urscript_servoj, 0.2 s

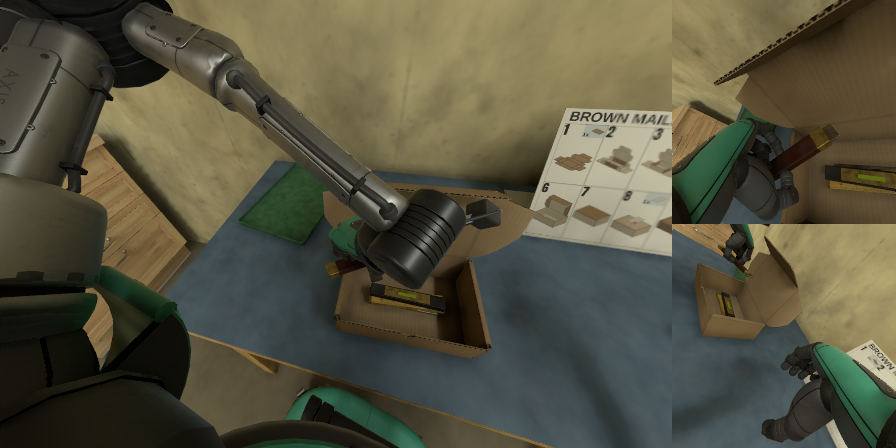R joints -14 60 38 115 107 -79 -48, 395 -347 969, 12 19 -97, 51 83 23, 71, tips 15 4 125, 21 90 125, 4 90 125, -12 91 121, -27 90 109. L joints 130 26 -117 136 84 -94 148, 347 96 945, -2 2 -100, -72 -69 0, 9, tips 18 -31 106, 19 -65 108, 6 -45 63, -10 -42 56, -22 -42 51. Torso joints 233. Base. Head 25 40. Camera 136 35 1284, 60 32 -73, 41 -91 -6
servoj([-0.2496, 1.0466, 0.6644, 2.0158, 1.8707, -1.3770, -0.8458]) # right
rq_move(67) # right
set_thumb([0.015, 0.004, 0.125]) # right
set_index([0.021, 0.090, 0.125]) # right
set_middle([0.004, 0.090, 0.125]) # right
set_ring([-0.012, 0.091, 0.121]) # right
set_little([-0.027, 0.090, 0.109]) # right
servoj([2.2716, 0.4559, -2.0347, 2.3823, 1.4589, -1.6428, 2.5760]) # left
rq_move(230) # left
set_thumb([0.018, -0.031, 0.106]) # left
set_index([0.019, -0.065, 0.108]) # left
set_middle([0.006, -0.045, 0.063]) # left
set_ring([-0.010, -0.042, 0.056]) # left
set_little([-0.022, -0.042, 0.051]) # left
set_torso([0.233])
set_base([0.000, 0.000, 0.0000])
set_head([0.4289, 0.6979])

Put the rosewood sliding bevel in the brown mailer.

servoj([-0.2499, 1.0459, 0.6650, 2.0167, 1.8709, -1.3771, -0.8454]) # right
rq_move(66) # right
set_middle([0.004, 0.089, 0.125]) # right
set_ring([-0.012, 0.090, 0.121]) # right
set_little([-0.027, 0.093, 0.108]) # right
servoj([2.2260, 0.3903, -2.0322, 2.3485, 1.2591, -1.5002, 2.3363]) # left
rq_move(255) # left
set_thumb([0.019, -0.043, 0.100]) # left
set_index([0.020, -0.052, 0.101]) # left
set_ring([-0.010, -0.042, 0.057]) # left
set_base([0.000, 0.000, -0.0001])
set_head([0.4274, 0.6979])
